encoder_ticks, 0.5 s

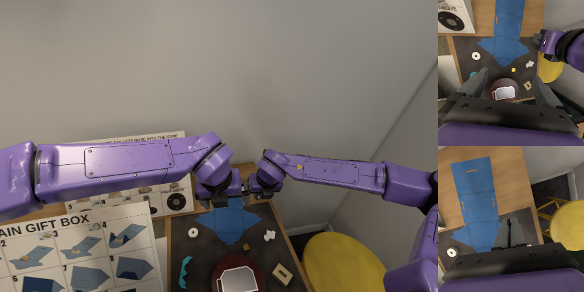R joints 96 75 72 121 46 85 43, 477 -313 88, 27 -6 -96, -29 -96 -2, 8. L joints 121 0 74 93 95 70 46, 406 -159 222, 13 -26 -96, -38 -90 19, 94. Torso joints 816. Base. Camera 129 -31 663, 72 -28 -64, -36 -93 0
3143,2900,2870,3426,2577,3010,2534,8,3428,2046,2890,3107,3134,2839,2574,94,816,0,0,2048

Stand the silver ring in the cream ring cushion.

3161,2951,2852,3482,2604,2947,2315,6,3428,2045,2890,3106,3134,2839,2573,94,816,0,0,2048
